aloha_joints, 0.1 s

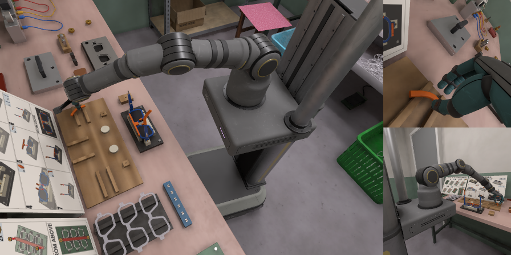R joints -6 70 -25 58 -21 42 86, 629 -171 841, 1 -5 -100, 31 -95 5, 18, tips 13 24 105, 20 54 106, 6 55 105. Torso joints 588. Base. Camera 461 498 1580, -23 -52 -82, -95 29 9
[-0.106, 1.229, -0.445, 1.016, -0.367, 0.727, 1.501, 0.22, 0.013, 0.024, 0.105, 0.020, 0.054, 0.106, 0.006, 0.055, 0.105, 0.588, 0.000, 0.000, 0.000]

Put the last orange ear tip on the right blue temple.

[-0.101, 1.269, -0.446, 0.992, -0.366, 0.713, 1.517, 0.22, 0.013, 0.024, 0.105, 0.020, 0.054, 0.106, 0.006, 0.055, 0.105, 0.588, 0.000, 0.000, 0.000]
